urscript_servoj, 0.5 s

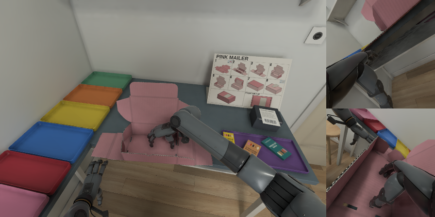R joints 47 18 -50 78 69 -63 -38, 560 83 798, 1 1 -100, 4 100 1, 80, tips 17 -2 124, 28 93 125, 6 95 124, -17 95 121. L joints -1 72 -69 101 -59 -56 140, 399 333 685, 45 10 -89, -87 -18 -46, 96, tips 17 37 106, 32 -130 106, 6 -131 108, -20 -130 104. Torso joints 640. Base. Head 9 41. Camera 130 12 1403, 74 11 -66, 15 -99 0
servoj([0.8169, 0.3081, -0.8791, 1.3639, 1.1986, -1.1035, -0.6584]) # right
rq_move(44) # right
set_thumb([0.017, -0.002, 0.124]) # right
set_index([0.028, 0.093, 0.125]) # right
set_middle([0.006, 0.095, 0.124]) # right
set_ring([-0.017, 0.095, 0.121]) # right
servoj([-0.0168, 1.2513, -1.2104, 1.7635, -1.0380, -0.9707, 2.4448]) # left
rq_move(0) # left
set_thumb([0.017, 0.037, 0.106]) # left
set_index([0.032, -0.130, 0.106]) # left
set_middle([0.006, -0.131, 0.108]) # left
set_ring([-0.020, -0.130, 0.104]) # left
set_torso([0.640])
set_base([0.000, 0.000, 0.0000])
set_head([0.1503, 0.7203])

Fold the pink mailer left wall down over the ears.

servoj([0.8153, 0.2955, -0.8909, 1.3254, 1.1998, -1.0956, -0.6771]) # right
rq_move(83) # right
set_thumb([0.017, 0.005, 0.125]) # right
set_index([0.028, 0.091, 0.126]) # right
set_middle([0.006, 0.094, 0.125]) # right
servoj([-0.0065, 1.4411, -1.1635, 1.9220, -0.8822, -0.8243, 2.3808]) # left
set_index([0.032, -0.130, 0.107]) # left
set_base([0.000, 0.000, 0.0005])
set_head([0.1514, 0.7205])
